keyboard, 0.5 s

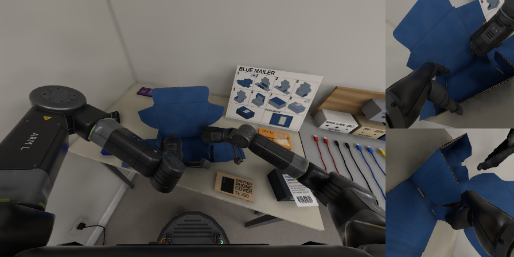R 77 558 417, -7 73 68, -100 -1 -10, 0, tips 15 40 123, 21 53 126, 5 53 125, -13 51 122, -28 48 109. L -61 492 283, -2 97 24, 9 24 -97, 96, tips 15 12 123, 21 -102 125, 4 -106 125, -12 -107 121, -28 -104 102. Base. Head 0 49. Camera 1410, 0 76 65, 100 0 0

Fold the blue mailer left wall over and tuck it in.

R> d1 f2 s1 i4 L> d2 f24 w44
